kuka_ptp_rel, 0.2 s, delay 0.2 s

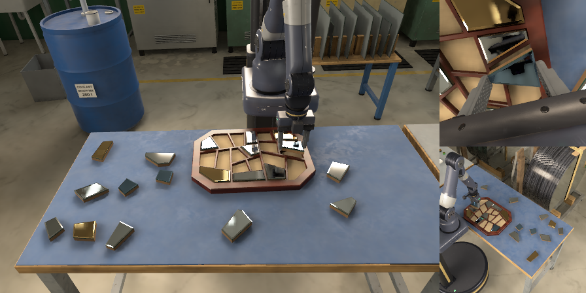R joints -9 37 118 0 25 6, 364 48 55, 0 0 -100, -4 100 0, 68. Torso joints 530. Base. Camera 1195 -135 722, -78 -5 -63, -3 100 -5

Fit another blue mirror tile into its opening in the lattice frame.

PTP_REL {A1 0.03, A2 0.41, A3 0.02, A4 -0.03, A5 -0.40, A6 -0.25}
GRIP(59.1)
